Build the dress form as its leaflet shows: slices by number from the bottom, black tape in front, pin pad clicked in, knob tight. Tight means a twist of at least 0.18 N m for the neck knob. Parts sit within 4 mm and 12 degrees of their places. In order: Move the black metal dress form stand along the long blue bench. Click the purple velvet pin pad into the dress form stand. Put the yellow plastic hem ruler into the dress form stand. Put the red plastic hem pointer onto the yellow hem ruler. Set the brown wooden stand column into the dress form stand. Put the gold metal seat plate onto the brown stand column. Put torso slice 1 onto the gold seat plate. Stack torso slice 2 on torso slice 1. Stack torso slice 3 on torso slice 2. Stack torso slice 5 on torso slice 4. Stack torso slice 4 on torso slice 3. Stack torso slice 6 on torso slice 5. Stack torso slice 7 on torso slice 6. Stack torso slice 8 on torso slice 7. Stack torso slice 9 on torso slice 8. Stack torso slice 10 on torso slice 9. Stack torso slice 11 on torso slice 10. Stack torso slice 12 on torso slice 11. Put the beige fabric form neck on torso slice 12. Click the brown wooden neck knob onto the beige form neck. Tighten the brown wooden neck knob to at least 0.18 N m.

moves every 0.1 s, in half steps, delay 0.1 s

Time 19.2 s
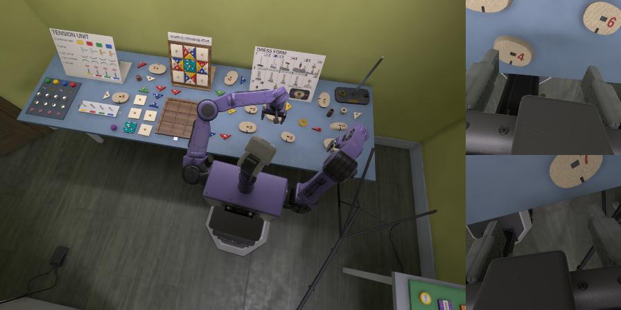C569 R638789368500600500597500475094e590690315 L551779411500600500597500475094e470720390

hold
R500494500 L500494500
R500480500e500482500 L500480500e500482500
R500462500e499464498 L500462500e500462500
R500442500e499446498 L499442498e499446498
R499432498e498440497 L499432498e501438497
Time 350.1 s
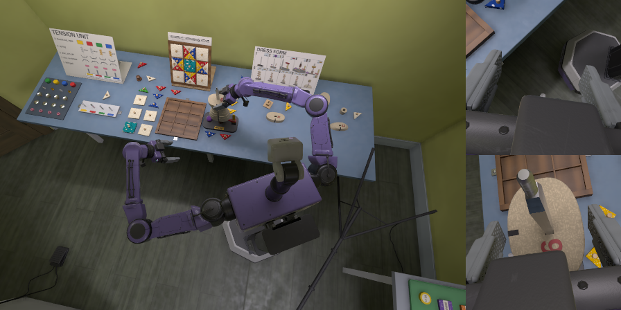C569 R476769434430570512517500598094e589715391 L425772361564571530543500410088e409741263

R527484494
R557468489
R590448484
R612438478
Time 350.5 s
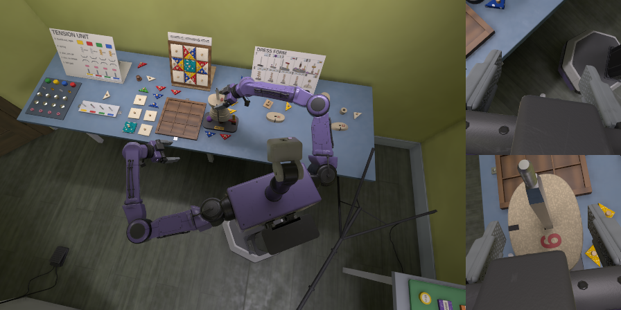C569 R479767434430570513518500598094e592714391 L425773362564571530543500409088e409741263

R625434475
R631438474e628482463
R636448480498504500500e628494457
R640462486496510498500e625502453
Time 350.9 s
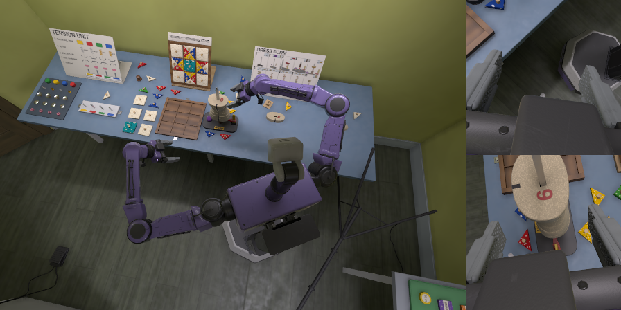C569 R494759431430570513518499598094e609708386 L425772361564571530543500409088e409741263

R643488501494520497500
R643514513492528495500
R640540525491538493500
R637556534491544493500
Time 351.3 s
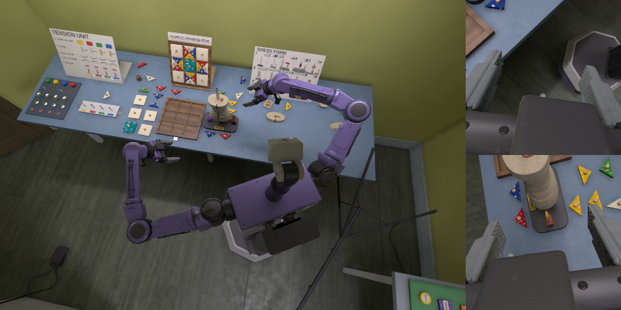C569 R518754431432571518526501597094e628709379 L425772361564571530543500409088e409741263

R637564538489546493500e572524454
R635568540489548493500e566530458
R635568540489548493500
R635570540489548493500
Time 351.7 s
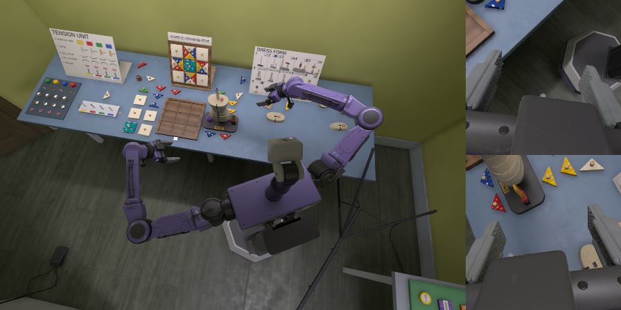C569 R539763436439574529547505588094e640712372 L425772361564571530543500409088e409741263

R635570540491550493500
R637570538491550493500
R637570538491550491500e545544466
R637572538489550491500e541546470
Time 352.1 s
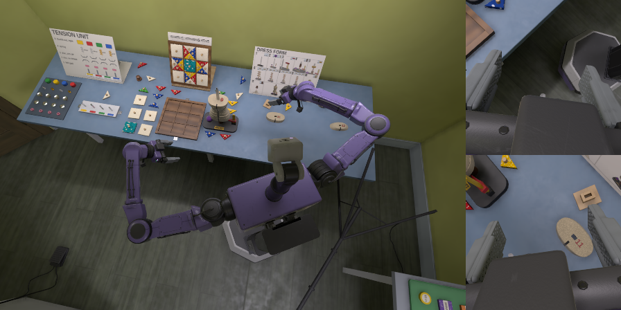C569 R556772442448577537566507575094e648717366 L425772361564571530543500409088e409741263

R637572538489550491500e539558473
R637572538489550493500e534562475
R639570539491550493500e530572479
R639570537491550493500e526568478
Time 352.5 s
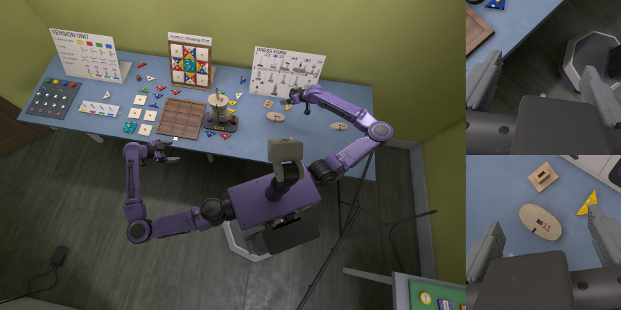C569 R577782448462581545583508556094e654726362 L425772361564571530543500410088e409741263

R641570537491550491500e520560484
R641570537491550491500e511538489
R641570537491550491500e504524498
R641572535491550491500e497506506
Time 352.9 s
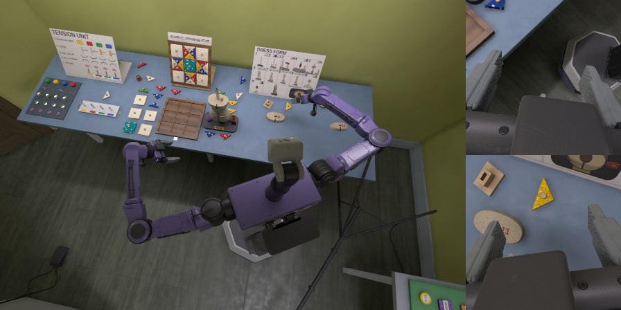C569 R600794454478585548595507529094e658735359 L425772361564571530543500410088e409741263

R641570535491550493500
R640568533491548493500
R640566531491548493500
R634564530491548493500
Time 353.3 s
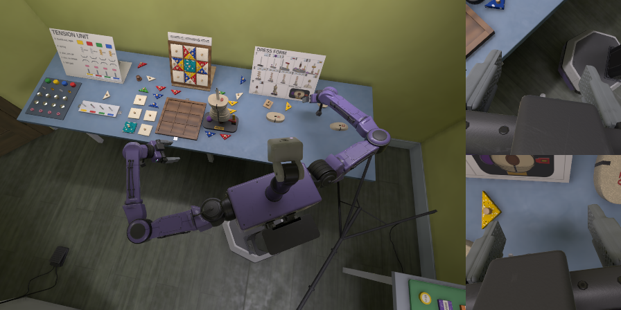C569 R621805460494588547600505504094e658735360 L425772361564571530543500410088e409741263

R620556527491542493500
R600546523493536493500
R567530516496524496500
hold
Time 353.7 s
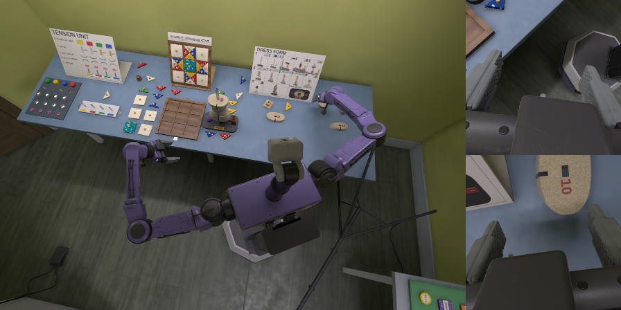C569 R640814464507590542598501481094e653731366 L425772361564571530543500410088e409741263

hold
R506500501
hold
hold
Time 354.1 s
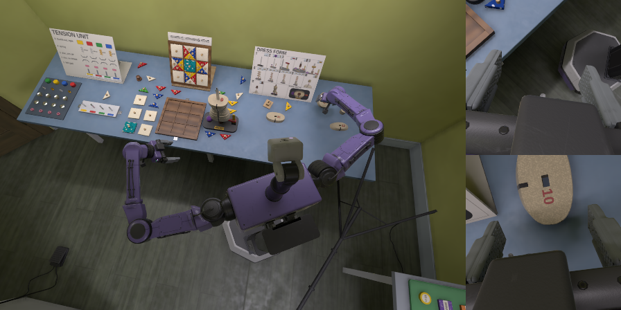C569 R644816466511590541597500475094e651731368 L425772361564571530543500410088e409741263

R506508519510500497500
R513518535523500492500
R519526556537498489500
R522532564545498486500
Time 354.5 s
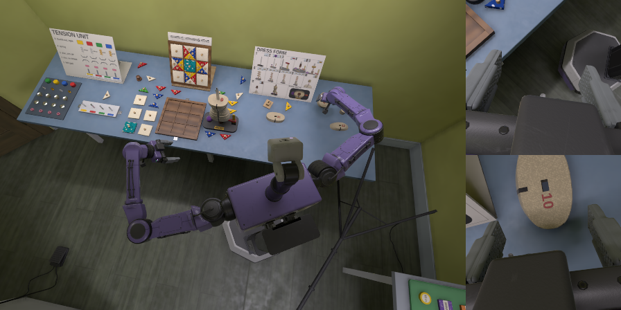C569 R645817467511590543597500475094e651731369 L425772361564571530543500410088e409741263

R520536564545496488500
R515542554539496489500
R509550539527496494500
R504554522516496497500
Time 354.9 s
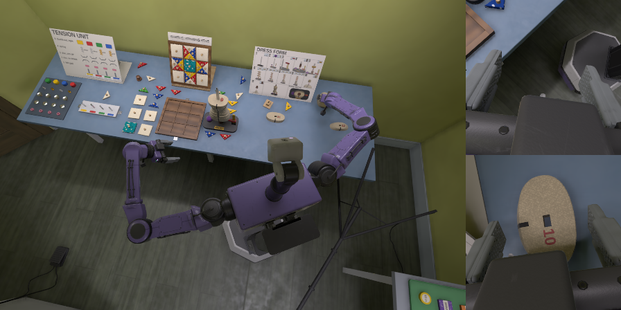C569 R648822476517577561597499475094e646732374 L425772361564571530543500410088e409741263

R501542510
hold
R500510500502500500500
hold
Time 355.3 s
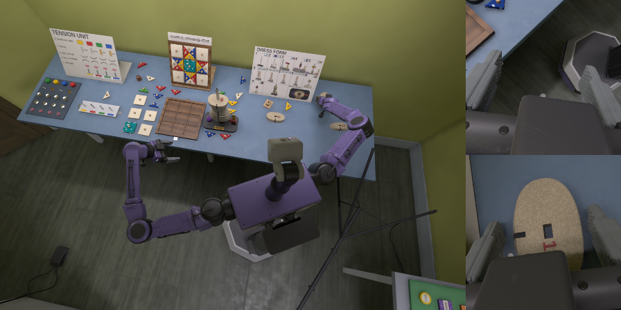C569 R649829480517571568597499477094e644738377 L425772362564571530543500410088e409741263

hold
R500500500500500500460
R500500500500500500460
R500500500500500500460
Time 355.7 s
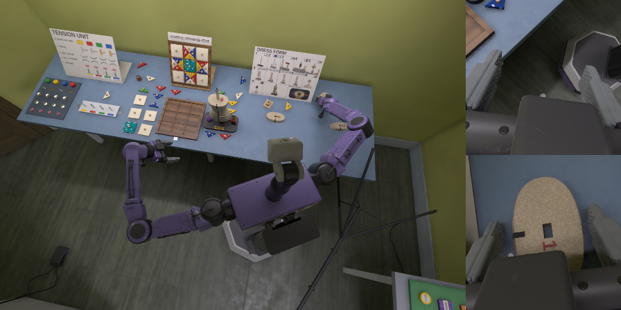C569 R649830480517571569597500476094e644738377 L425772361564571530543500410088e409741263

R500498500500500500490
R500496500500500500490
R500476500500500500490
R500454500
R500438500
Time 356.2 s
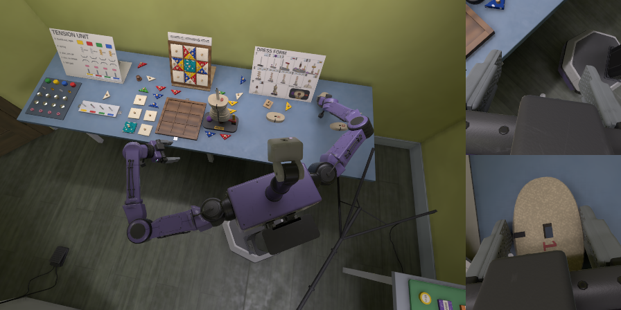C569 R649829480517571569597500477078e645738377 L425772362564571530543500410088e409741263

R498436498
R498452498
R500472498
hold
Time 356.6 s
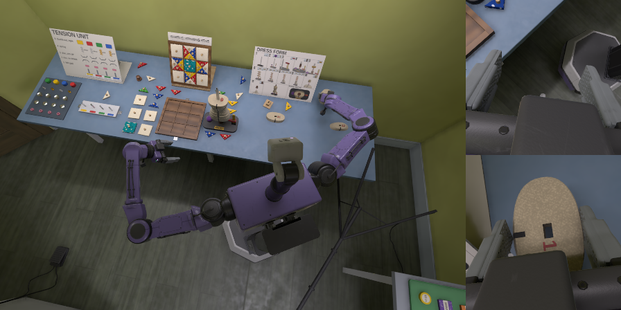C569 R649820480517571569597500476078e647733373 L425772361564571530543500409088e409741263

hold
hold
hold
R495484471
R487472443
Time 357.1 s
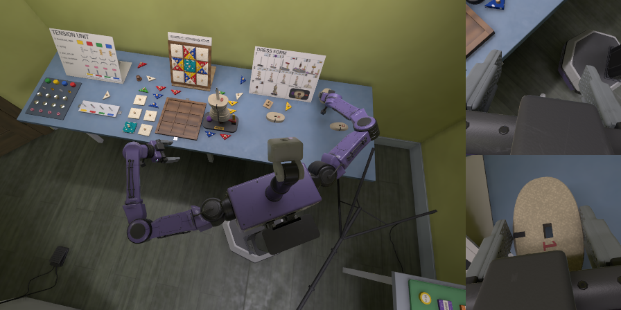C569 R649819480517571569597500476078e648733373 L425772361564571530543500410088e409741263

R475460417
R462456408500496500500e583638359
R446450411500492502500e559666361
R425440419500486500500e531652382
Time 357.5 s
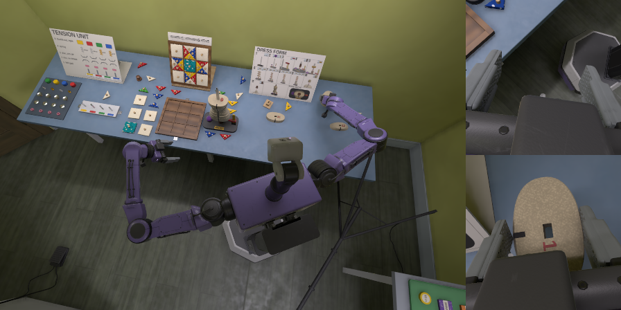C569 R647814470517571568597499476078e659740359 L425772361564571530542500409088e409741264

R412428432502478500500
R390424448502470498500
R375424463502464500500
R364426474500460500500
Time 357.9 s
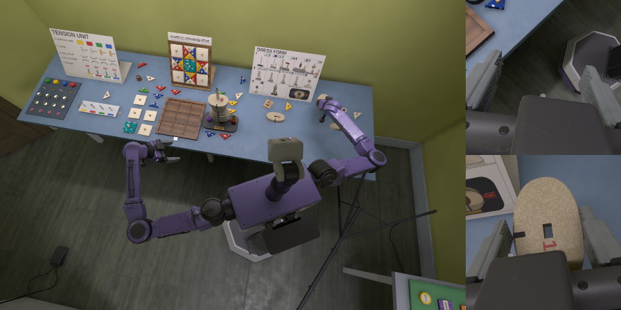C569 R634805458510571570599500486077e663760343 L425772361564571530543500409088e409741263

R359428479500458500500
R357426481500456500500
R357426481500456500500
R357426481500456500500
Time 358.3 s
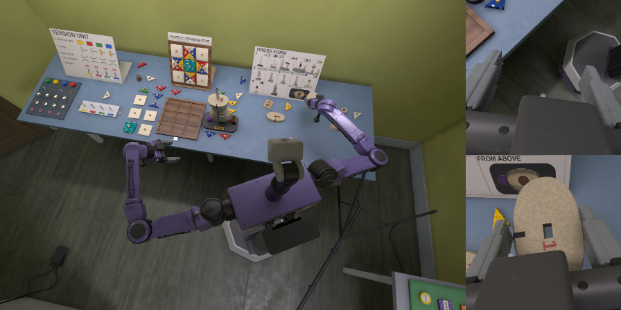C569 R614793454496570571600499507077e663756346 L425772362564571530543500410088e409741263

R357428479500456502500
R355428479498456502500
R357430479498456502500
R357428479500456500500
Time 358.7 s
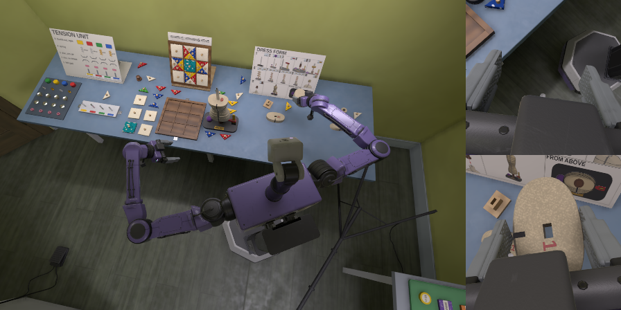C569 R593782451480570568596500529077e661746353 L425772361564571530543500410088e409741263

R357428479500456500500
R357426479500456502500
R357428477500458502500
R357428477500458502500
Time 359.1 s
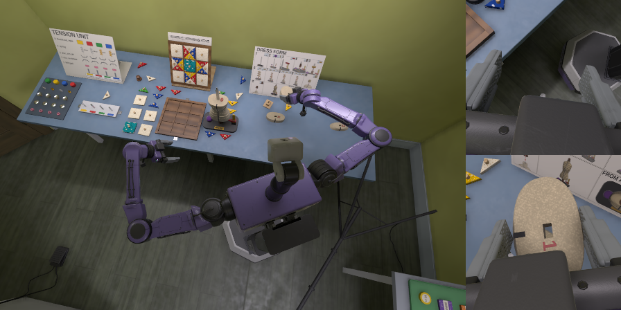C569 R571771448465571561587499550077e656731362 L425772361564571530543500410088e409741263

R357428477500458502500
R357426477500456502500
R358426475500456502500
R358424475500456502500
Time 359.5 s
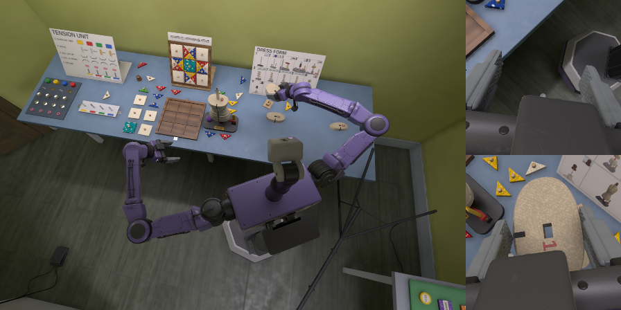C569 R553762445454571553576500565077e646717369 L425772361564571530543500410088e409741263

R360424475500456502500
R359424477500456502500
R359424477502456502500
R360426475502456502500e404482546
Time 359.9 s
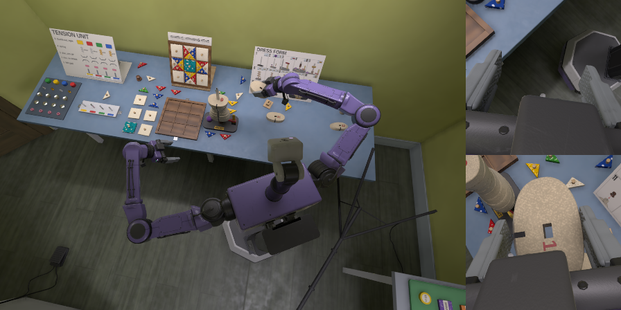C569 R532751441443571541559500581077e633708376 L425772361564571530543500410088e409741263

R360428473502458502500e398490545
R360428473500458502500
R364430476500460502500
R369440478500462502500
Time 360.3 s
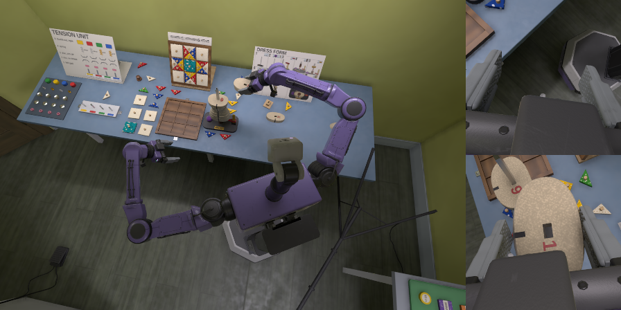C569 R508739437435571526537499593077e617705382 L425772361564571530543500410088e409742263

R377458485500468502500
R388484494500478502500
R401504503
R413520508
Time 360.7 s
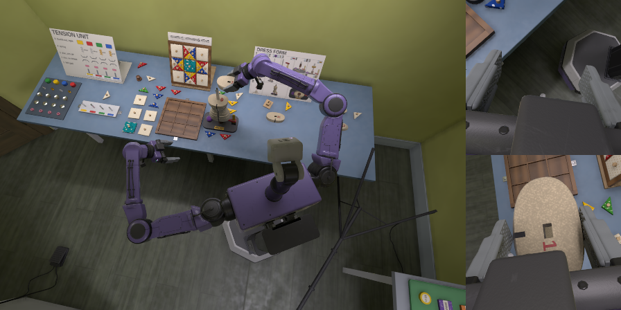C569 R489731434431571513519500598077e599705386 L425772361564571530543500410088e409742263

R429526512502498502500
R453520508
hold
hold
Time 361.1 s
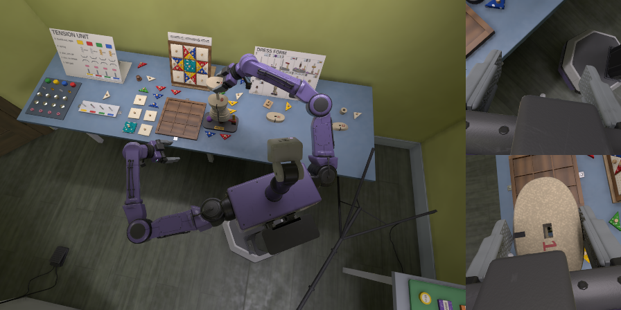C569 R477734435430571511516500599077e587708387 L425772361564571530543500410088e409742263

hold
hold
hold
R498514500498500500500
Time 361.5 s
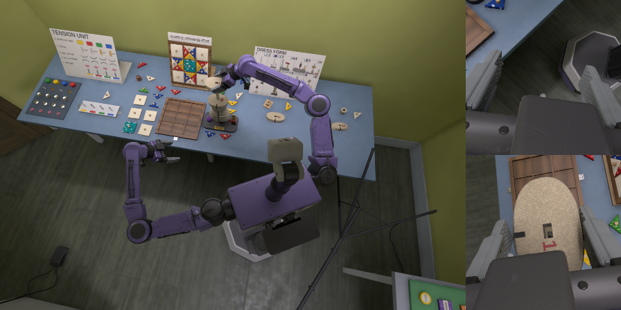C569 R476735435430570512516500599077e586708387 L425772361564571530543500410088e409742263

R498528498e505514509
R500538498e509518511
R502538498
R502526498
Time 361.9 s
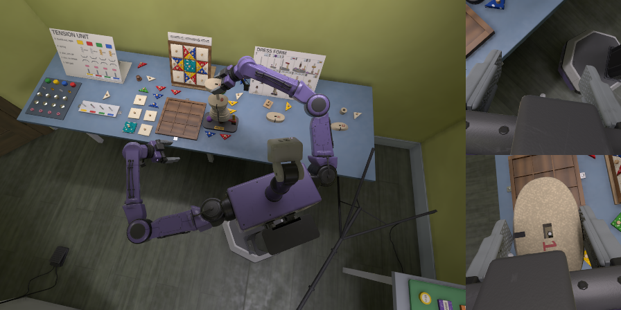C569 R475738435430571511516500599077e586709388 L425772361564571530543500410088e409741263

hold
R500506498
hold
hold
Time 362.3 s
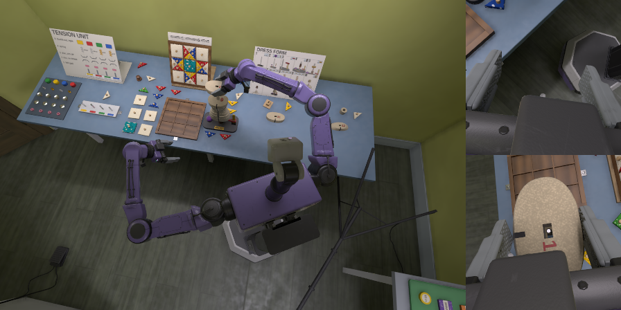C569 R475741435430570511516501599077e587711389 L425772361564571530543500410088e409741263

hold
R500514500
R500530502
R500544502
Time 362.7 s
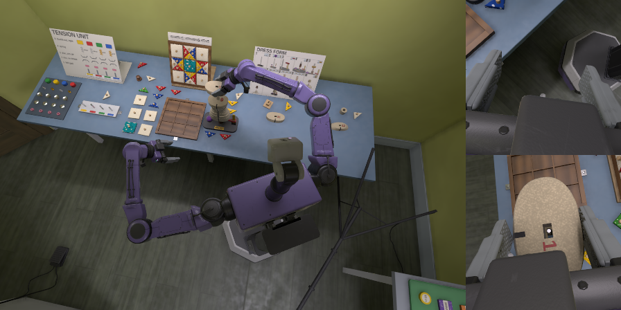C569 R475742435430570511516501599077e587711389 L425772361564571530543500410088e409741263

R500550502
R502560500
R502570498
R502574498
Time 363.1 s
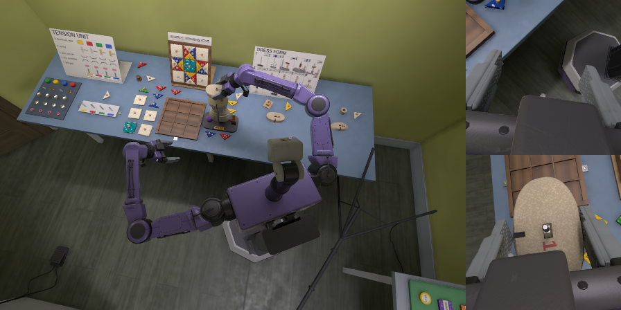C569 R475750435430571511516501599077e588713390 L425772361564571530543500410088e409741263

R500574498
R500562500
R500548500
R502530500
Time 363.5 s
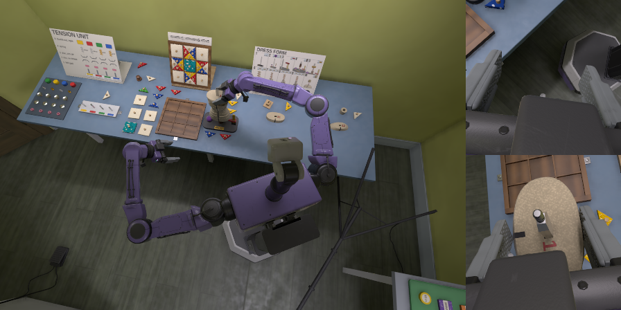C569 R475761435430570511516501599077e589716392 L425772361564571530543500410088e409741263

hold
hold
hold
hold
R500500500500500500517
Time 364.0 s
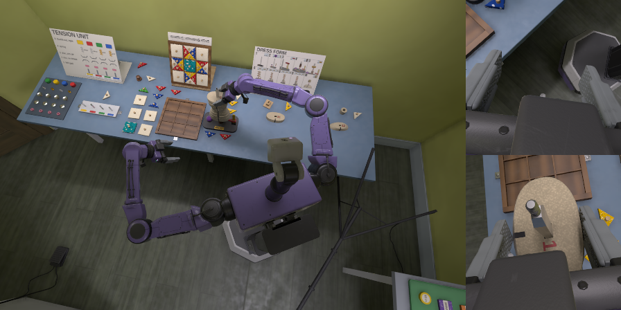C569 R475764435430571511516500599077e589717392 L425772361564571530543500410088e409741263

hold
hold
hold
R516490497e518500502
R543474492e546490498
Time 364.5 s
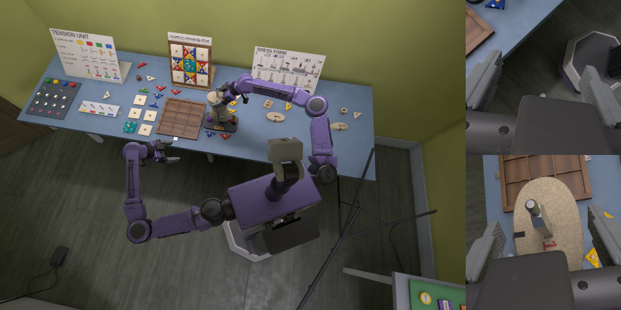C569 R475764435430571511516500599094e589717392 L425772361564571530543500410088e409741263

R577462489500500500495
R610458486500500498500
R627482489499500494500
R635518494499500492500
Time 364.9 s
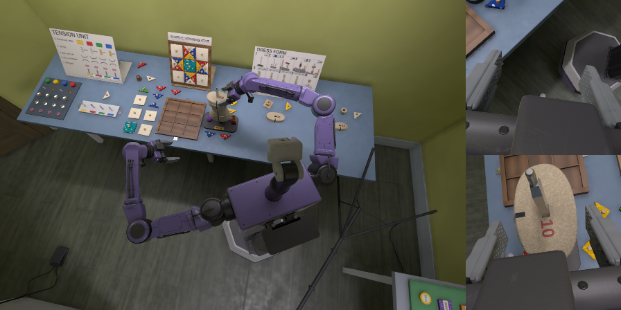C569 R484759434430570512517500599089e598715391 L425772361564571530543500409088e409741263

R632556502497500488500e602520485
R632580508497500486500e596532484
R630590510495500484500e588538484
R630594510495500484500
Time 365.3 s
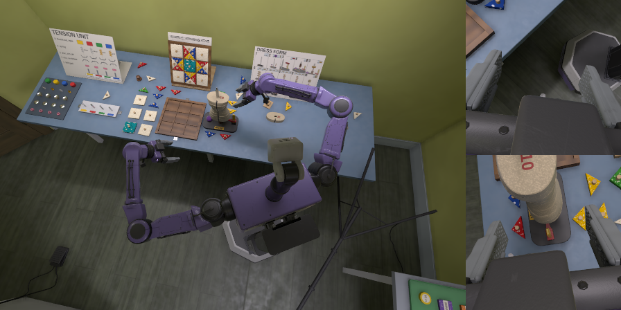C569 R504764434433574512517500599089e615716389 L425772361564571530543500409088e409741263

R630594510495500484500
R629594512497500484500
R629592512497500484500
R629592512497500484500
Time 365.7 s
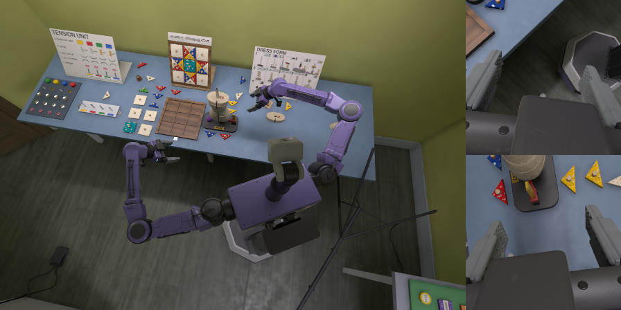C569 R521776436439578511517500599089e627722386 L425772361564571530543500409088e409741263

R630592510495500486500e563542470
R630592510495500486500e559546469
R630592510495500486500
R630592510497502484500
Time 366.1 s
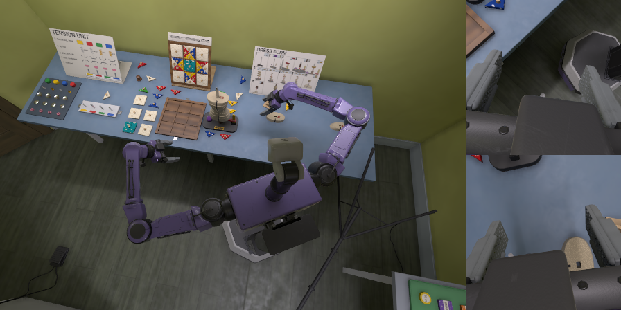C569 R543792438446584509517500599089e637728381 L425772361564571530543500410088e409741263

R628590509497502484500
R628590509497502484500
R620584509497500486500
R606574509499500488500
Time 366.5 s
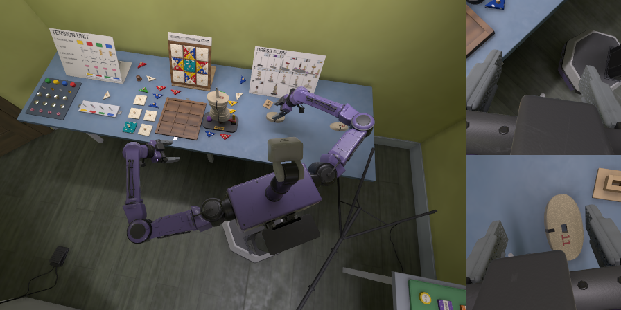C569 R563806440453588508518500598089e644733377 L425772361564571530543500410088e409741263

R582556507499500490500
R550534504
hold
hold
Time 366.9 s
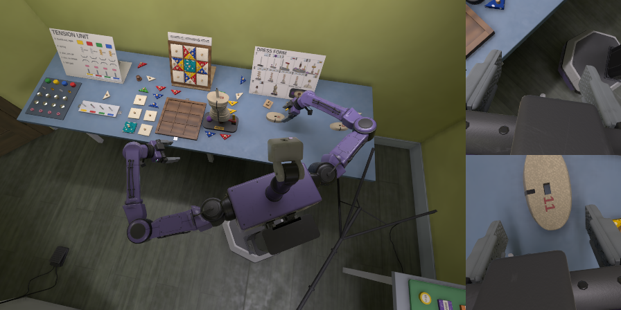C569 R577816441458590508518500598089e647736374 L425772361564571530543500410088e409741263

hold
hold
R482508504503500512500
R465516509504500524500
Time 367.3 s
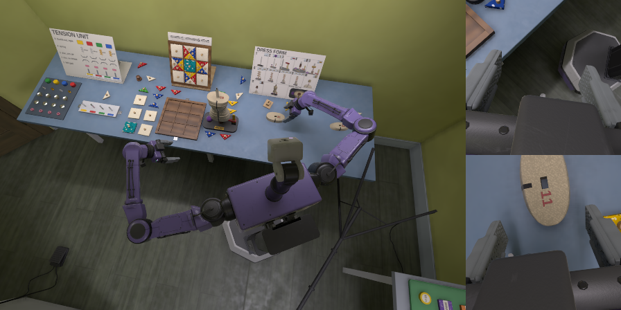C569 R578816441458591508518500598089e647736374 L425772361564571530543500410088e409741263

R446526515507500539500
R438532521508498545500
R440536521510500545500
R448540519509500539500
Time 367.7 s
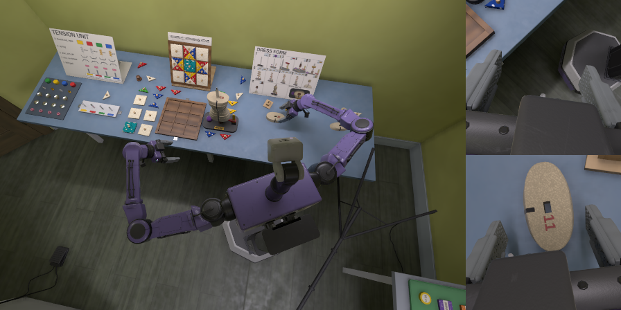C569 R571819443445583509517501598089e646739375 L425772361564571530543500410088e409741263

R465546513507502529500
R479550508
R492542503
hold
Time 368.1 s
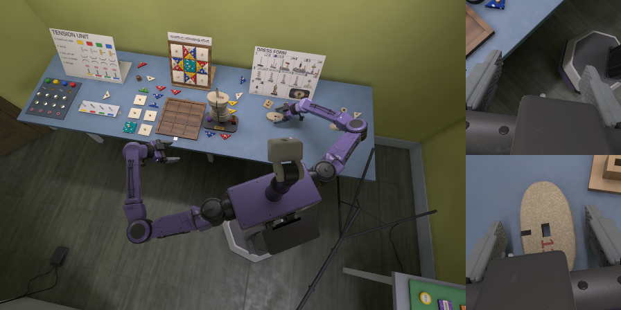C569 R565827445431571512517500599089e643746378 L425772361564571530543500410088e409741263

hold
hold
hold
R500500500500500500460
R500500500500500500460
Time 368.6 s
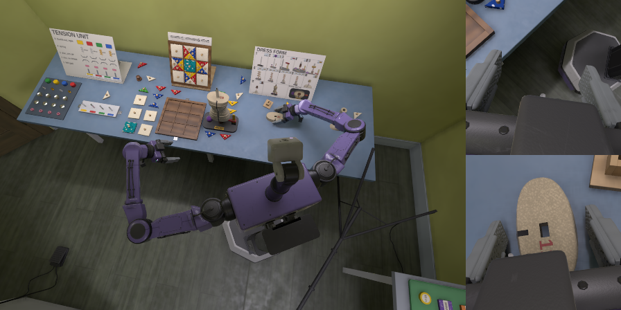C569 R564829445431571512518500598089e643747379 L425772361564571530543500410088e409741263

R500500500500500500460
R500500500500500500490
R500496500500500500490
R500476500500500500490
R502452500
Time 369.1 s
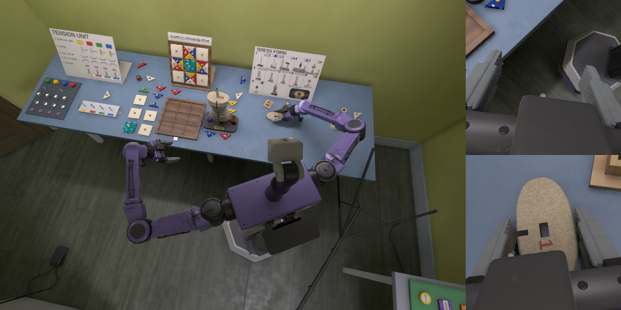C569 R564829445431571512518500598069e643747379 L425772361564571530543500410088e409741263

R502436500
R500434498
R500450498
hold
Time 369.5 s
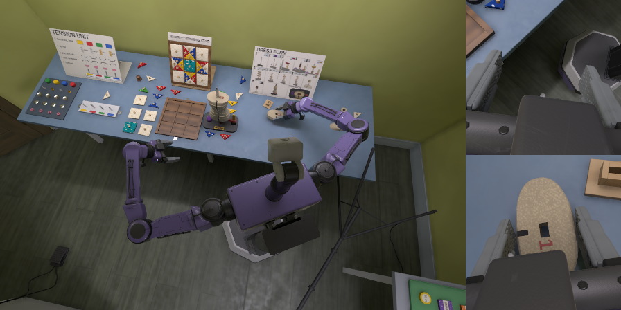C569 R565822445431571513518500598069e645744377 L425772361564571530543500409088e409741263

hold
hold
hold
R480474498e500496502
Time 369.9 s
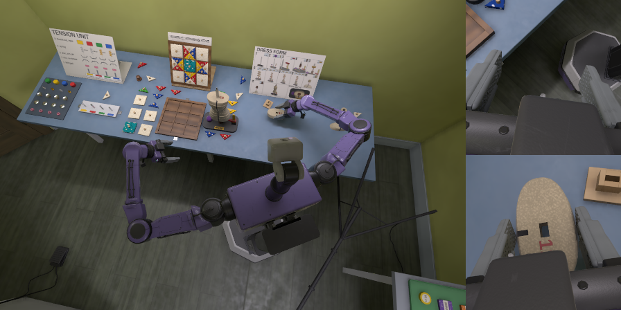C569 R565818445431571512518500598069e646743376 L425772361564571530543500410088e409741263

R458450494e498488502
R433420490
R419404489
R409394486
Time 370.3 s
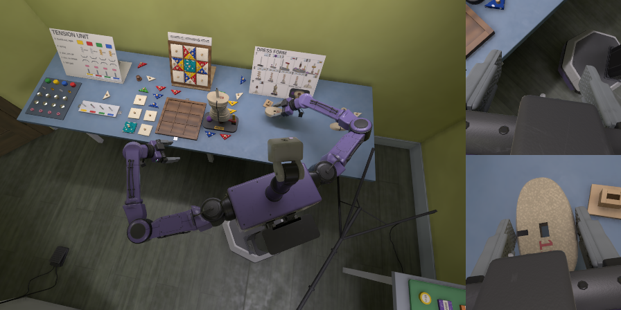C569 R560813445431571513518500598069e645741376 L425772362564571530543500410088e409742263

R407390486
R405388485500498502500
R405388485
R407388486
